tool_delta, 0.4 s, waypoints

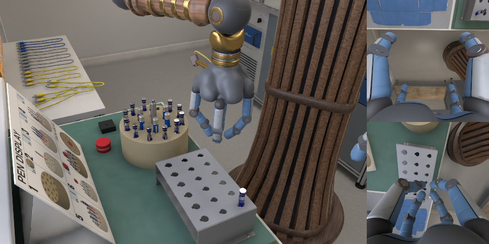R 91 453 641, 0 100 2, 98 0 -20, 23, tips 0 -21 179, 21 0 179, 0 21 179, -22 0 179. L 396 334 381, 0 100 0, -95 0 32, 195, tips 0 110 179, 110 0 179, 0 -110 179, -110 0 179. Camera 1482, 1 56 83, 100 -1 0

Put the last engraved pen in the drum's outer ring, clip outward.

R409566524500498515499t500501500i500500499m500500500r500500500 L500499500
